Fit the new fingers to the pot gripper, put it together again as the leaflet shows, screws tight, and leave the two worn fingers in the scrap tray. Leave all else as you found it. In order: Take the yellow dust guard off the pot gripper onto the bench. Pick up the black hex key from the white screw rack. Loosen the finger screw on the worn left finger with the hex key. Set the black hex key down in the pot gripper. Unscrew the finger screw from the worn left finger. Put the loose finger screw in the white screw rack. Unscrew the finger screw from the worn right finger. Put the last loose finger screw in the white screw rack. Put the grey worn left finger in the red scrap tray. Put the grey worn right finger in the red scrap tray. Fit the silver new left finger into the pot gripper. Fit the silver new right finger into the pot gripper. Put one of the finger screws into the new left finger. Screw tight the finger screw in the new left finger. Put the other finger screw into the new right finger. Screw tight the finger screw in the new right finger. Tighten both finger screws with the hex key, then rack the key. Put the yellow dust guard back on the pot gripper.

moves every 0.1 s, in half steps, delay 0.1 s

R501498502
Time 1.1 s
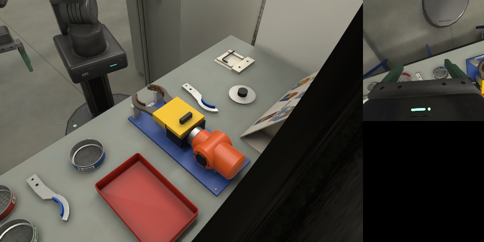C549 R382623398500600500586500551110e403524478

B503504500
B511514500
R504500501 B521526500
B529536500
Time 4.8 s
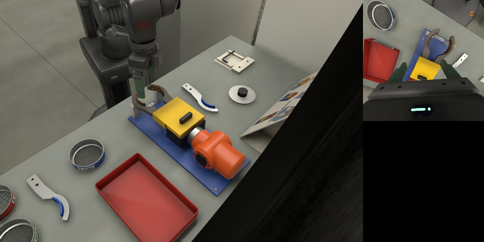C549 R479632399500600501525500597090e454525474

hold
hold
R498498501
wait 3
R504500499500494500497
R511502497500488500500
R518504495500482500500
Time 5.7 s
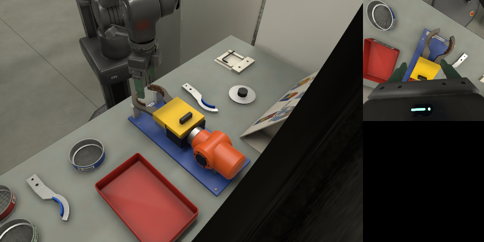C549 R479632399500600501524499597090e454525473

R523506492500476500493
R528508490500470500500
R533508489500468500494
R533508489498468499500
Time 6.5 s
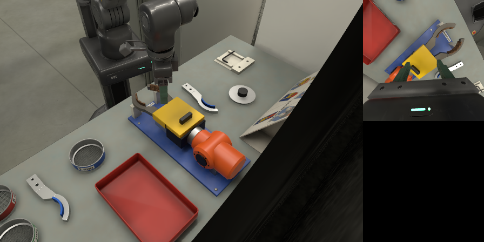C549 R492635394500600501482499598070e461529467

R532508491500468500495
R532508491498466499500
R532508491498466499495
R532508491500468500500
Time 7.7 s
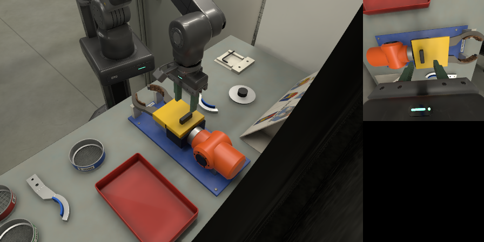C549 R508640388500600500430500572052e471535459

hold
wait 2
R500508500500500500495
R500516500500498500488
R501526498
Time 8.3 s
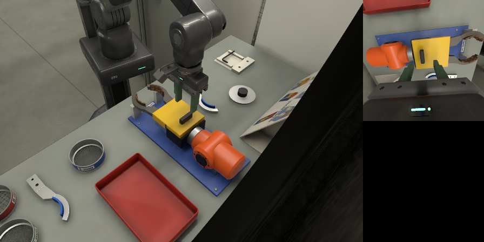C549 R508642388500600500430500572052e472536459

R499532498500500500483
R499538498500500500500
R501542498
R500540500
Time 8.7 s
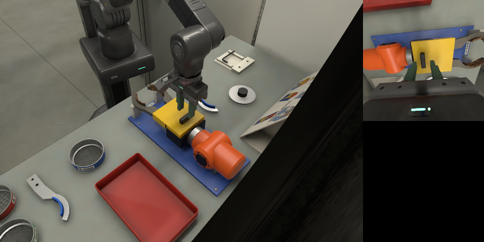C549 R508649387499600500430499571035e474538456

R499532502
R499522502
R499514502
R500506500
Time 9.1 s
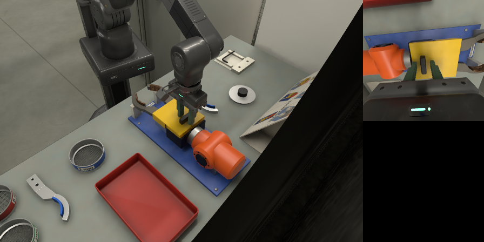C549 R509656387499600500430499571035e476541453

hold
R498500501
hold
R498498501500500500465
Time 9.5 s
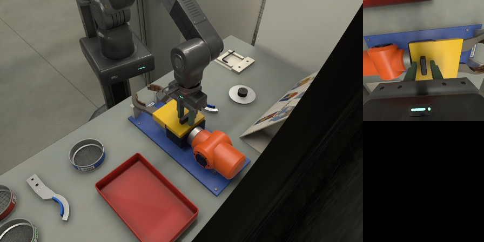C549 R509657387500600500430500571035e477541453

hold
hold
hold
hold
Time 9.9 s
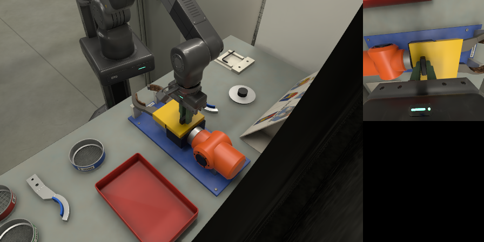C549 R509657387500600500430499571013e476541453

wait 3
R499498502
R499496502
R499492502
R499488502
R499484502
R499486502
R499488502
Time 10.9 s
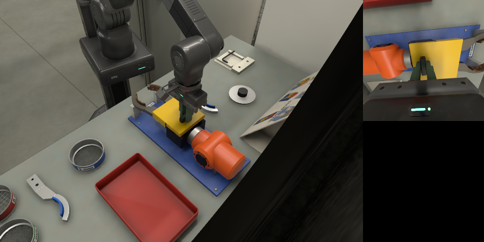C549 R509655387499600500430499571013e476541454

R499490502
R498492501
hold
R499496502
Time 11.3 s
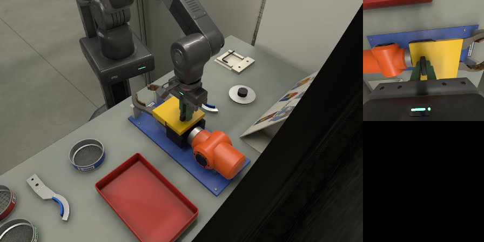C549 R509653387500600500430499571013e476540454

hold
hold
hold
R498482501
R499468504
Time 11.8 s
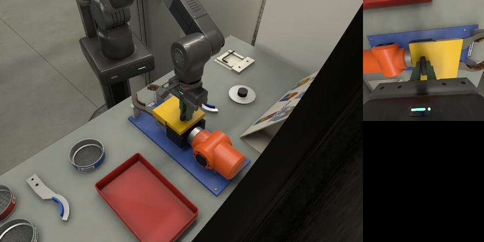C549 R509653387499600500430499571013e476540454

R504464516
R511470533502500501500
R519480554
R527490569503500503500
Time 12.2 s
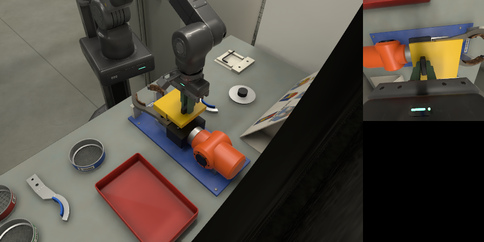C549 R510647390499600501430499571013e474537458

R531498578
R533502579503500503500
R532500581505500504500
R530500582
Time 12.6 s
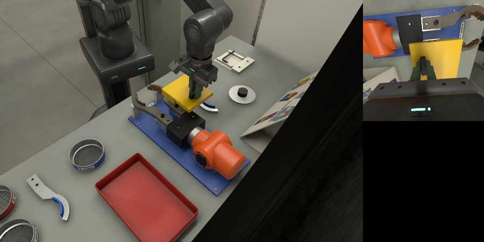C549 R518646408497600503430496571013e476533469

R530502580503500503500
R531506578503500503500
R533514577505500504500
R536520576
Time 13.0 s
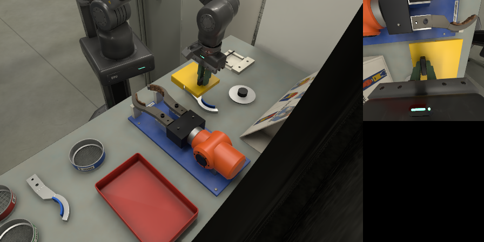C549 R524647423495600505430493571013e478532474

R536524574503500503500
R536526574505500504500
R536528574505500504500
R536526574505500504500
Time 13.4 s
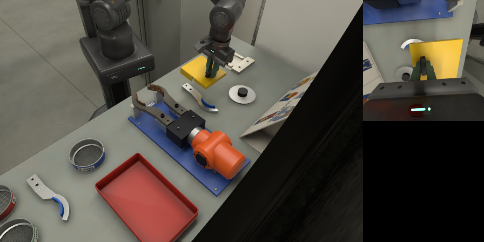C549 R533653438492599508430489571013e484534480

R534526573
R534528569504500501500
R528538561505500504500
R523546547
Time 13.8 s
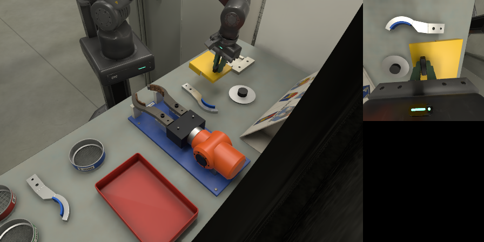C549 R541659454490599510430486570013e491536485

R513548527
R503546511
R499538504
R498528501
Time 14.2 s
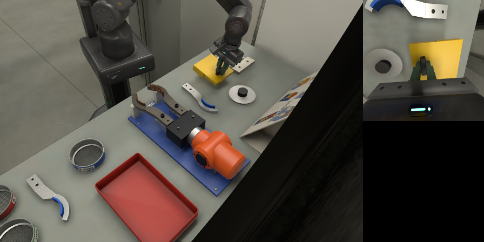C549 R545670461488599512431483570013e499542486

R498514501
hold
hold
hold
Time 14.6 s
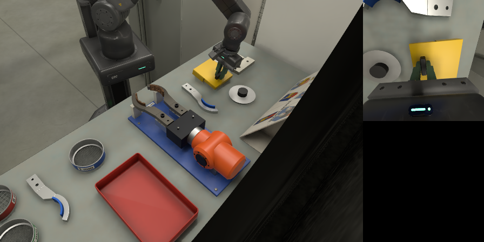C549 R545674461488599512431483570013e502544485

hold
R498500499
R498502499
R500504500
R499504502
R498504501
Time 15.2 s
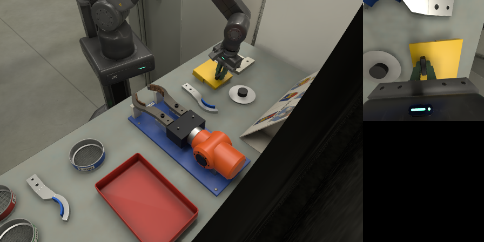C549 R545675461488599512431483570013e502544485

R496504501
R498504499
R498502499
hold
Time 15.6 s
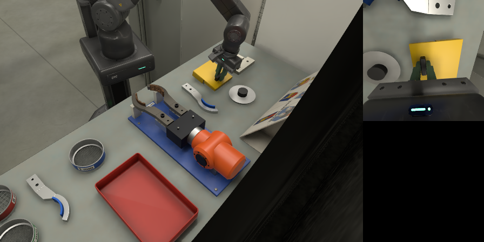C549 R545676461488599512431483570013e503545485

hold
R498500501500500500519
hold
hold
hold
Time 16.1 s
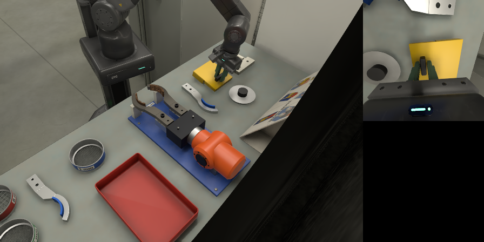C549 R545677461488599512431483570030e503545484

hold
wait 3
R498486499
R502472499
R507462506
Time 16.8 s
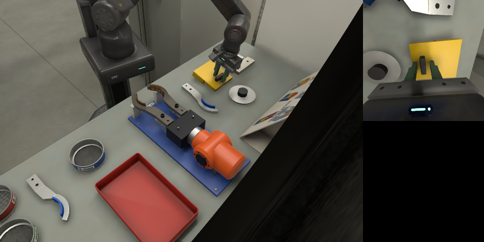C549 R545674461488599512431483570032e502544485

R510462516499500498500
R516462530494500492500
R523466542489500488500
R528472554486500485500
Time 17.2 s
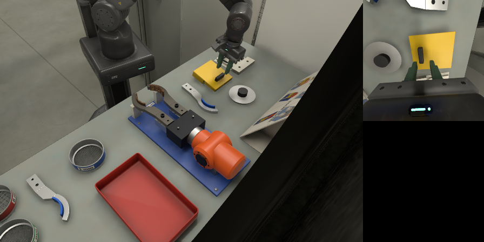C549 R548667465492599509430488571032e498541488

R530476559486500485500
R530478561486500485500
R530480561488500486500
R525482556489500488500
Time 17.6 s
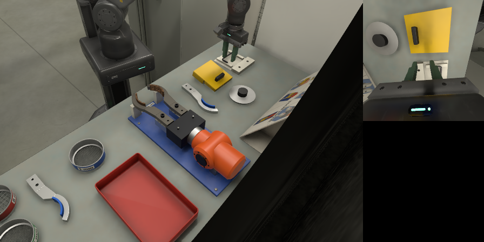C549 R555662478502600498430503571032e494537498

R520484544491500489500
R515488532494498492500
R510490524495500494500
R505494512
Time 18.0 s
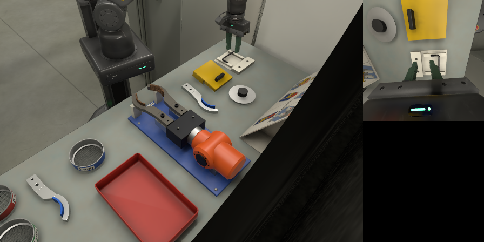C549 R560659486509599491430512570032e492535505

hold
R498500499
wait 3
R499498498
hold
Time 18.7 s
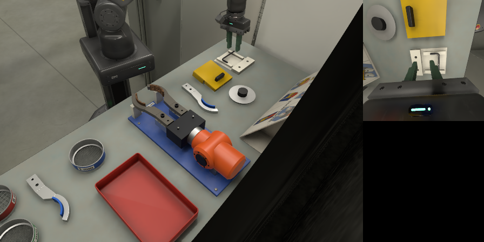C549 R560659488509599491430513571032e491535506

hold
hold
R497506510495500494497
R496512522492500491494
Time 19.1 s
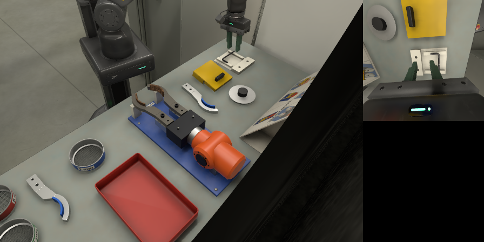C549 R560659487510599490430514571032e491535506

R494520534487500488500
R494526540482500482490
R493530550479500479500
R493532557479500479497
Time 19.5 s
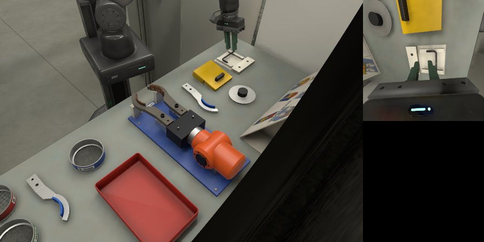C549 R560664495520596479433529568022e492535512

R492530554483498480500
R493524544486498483500
R495516532489500486500
R497512522493500489500
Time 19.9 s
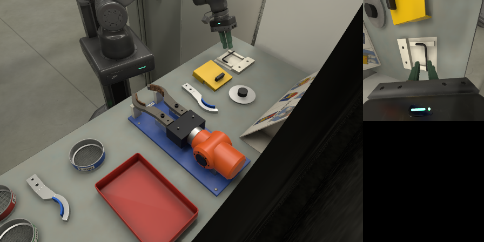C549 R558670506532589467437546563019e495539520

R499506510
R499502502
hold
hold
R501502498500500500492
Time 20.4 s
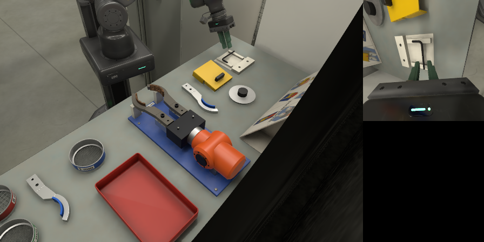C549 R558671508535587465438549561019e497540522

R503506497
R507512496
R510516495
R512520495501502498500
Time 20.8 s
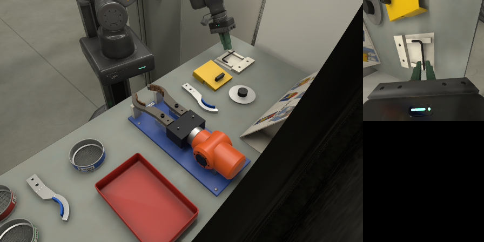C549 R560674507535587465438549561011e499542522

R512520493
R511518493500500500500
R506516493
R504512495
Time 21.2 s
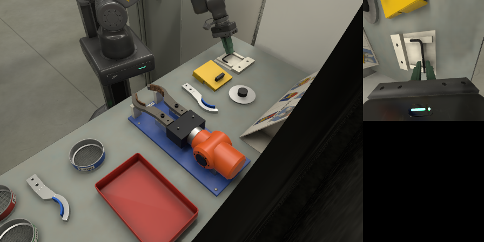C549 R562678506535587465439549562011e503545521

R502508494
hold
R501502498
hold
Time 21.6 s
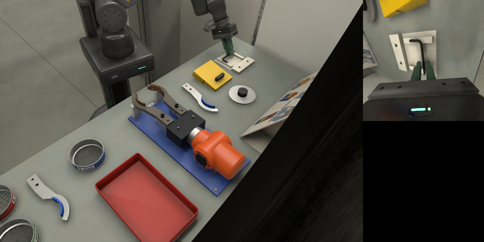C549 R563679506535587465439549562011e505546521

hold
R501502498500500500489
hold
hold
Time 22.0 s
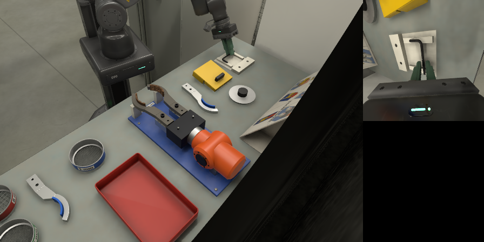C549 R563679506535587465439549562011e505546521

hold
hold
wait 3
R498488499
R499474498
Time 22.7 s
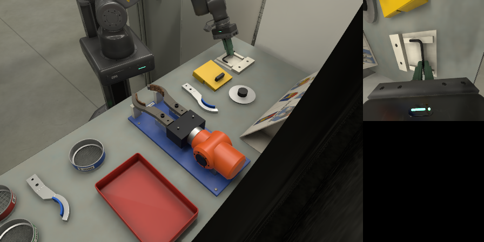C549 R563679506534587465439549562005e505546521

R493458494
R491448487499500502500
R484444476505496512500
R474446469510492522500
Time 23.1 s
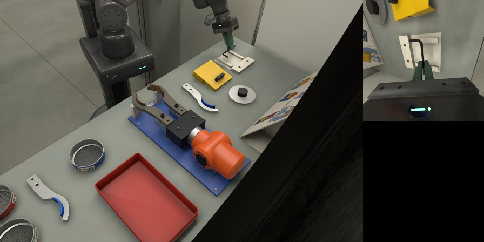C549 R562670504533588466438548562005e498541520

R465452462513492527500
R462456459513492527500
R461456457513490527500
R461454457512490529500
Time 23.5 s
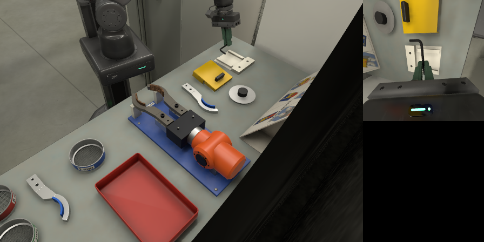C549 R555660496519595476427530561005e487533514

R461456455514492529500
R461460455514490529500
R461470451514490529500
R459480448512490529500
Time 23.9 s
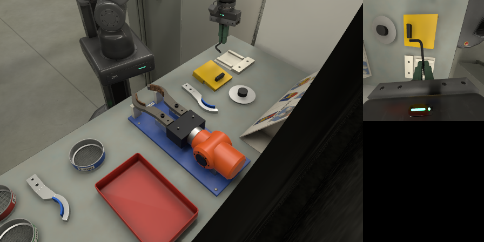C549 R547651487500599488418507557005e481529507

R459488444512492529500
R459494442512492529500
R459496442513490527500
R459496442513490527500
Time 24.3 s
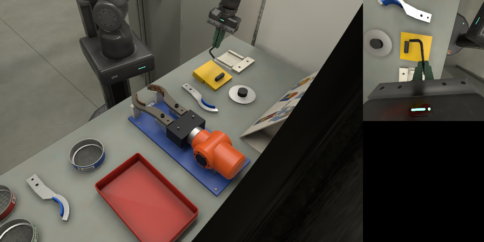C549 R538649475480598497416484551005e483530500

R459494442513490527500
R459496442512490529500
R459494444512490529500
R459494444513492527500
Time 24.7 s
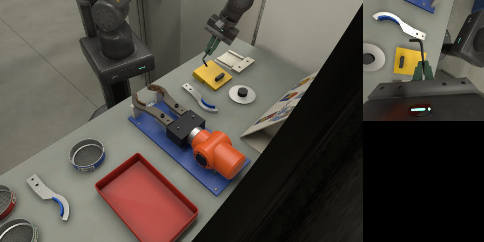C549 R530648462461592505417462542005e488534492

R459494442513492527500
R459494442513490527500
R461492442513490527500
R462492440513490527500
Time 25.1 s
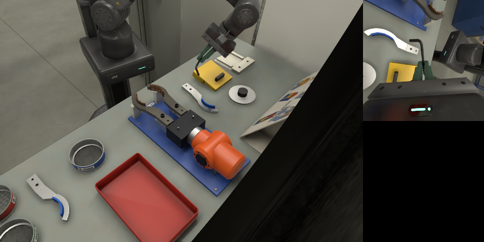C549 R521647450443581511424443532005e494539484

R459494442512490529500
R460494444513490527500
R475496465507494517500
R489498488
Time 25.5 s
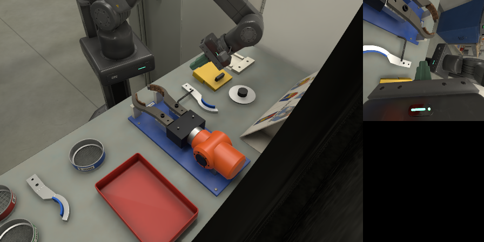C549 R514646438428568514435427520000e500545474

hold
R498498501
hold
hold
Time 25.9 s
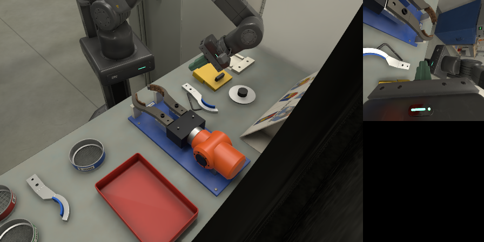C549 R513645438427567514436426520000e500546473

hold
R498502499502498494500
R497508497501494490514
R498512493501490484506
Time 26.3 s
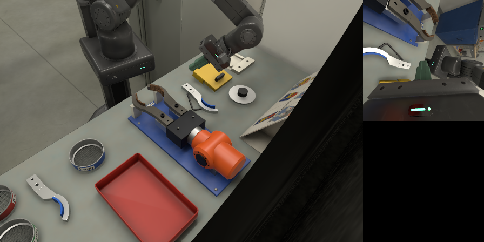C549 R513646437429569513434428519000e500546473

R500514492501488477508
R501516490502486471500
R498520491503484470495
R501520490501484469500
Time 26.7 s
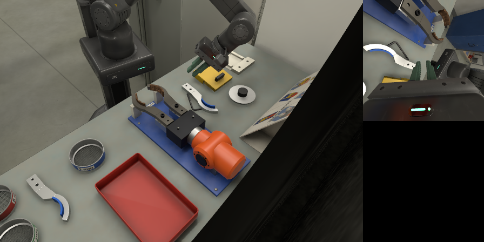C549 R514650435440580508421440511010e495542475

R503520490501484469508
R500520492501484469500
R500520492501484469503
R503518490503484470500
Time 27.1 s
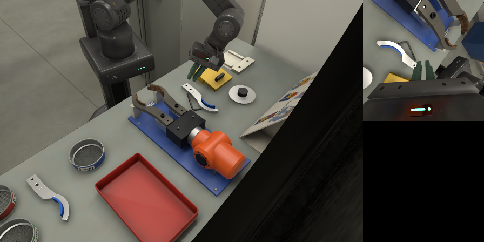C549 R514654433459591502409459501013e489537476

R503518490503482470500
R501522490501484469500
R501528490501484469500
R498544491503484470500
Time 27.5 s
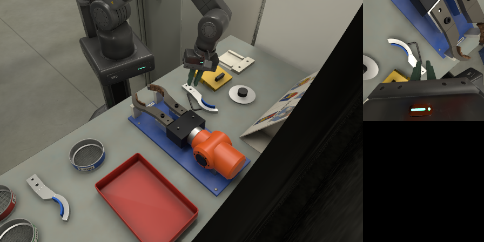C549 R515659431481598500403481488013e483534476

R498558491503484470503
R496560493500490479500
R495554494499494489500
R498544499
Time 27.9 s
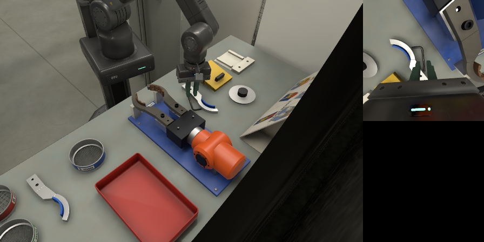C549 R515671429498600500402498479016e483536471

R500530500501500498500
R499514502
hold
hold
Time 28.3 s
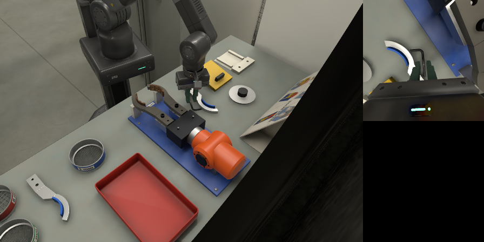C549 R515677429499600500402500479016e487539468

R498500501
hold
R498500501
R498502501
R498508501
